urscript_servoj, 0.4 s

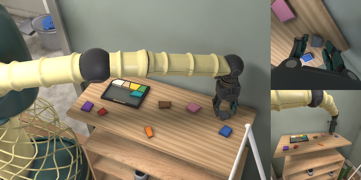R joints 104 5 34 38 -36 -73 -83, 1035 -139 48, -1 0 -100, 99 16 -1, 55. Torso joints 629. Base. Camera 840 -1040 1076, -12 70 -71, 99 8 -10
servoj([1.8135, 0.0918, 0.5923, 0.6560, -0.6217, -1.2787, -1.4518])
rq_move(130)
set_torso([0.629])
set_base([0.000, 0.000, 0.0000])

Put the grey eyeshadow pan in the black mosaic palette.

servoj([1.7982, 0.0866, 0.5949, 0.6276, -0.6260, -1.2766, -1.4916])
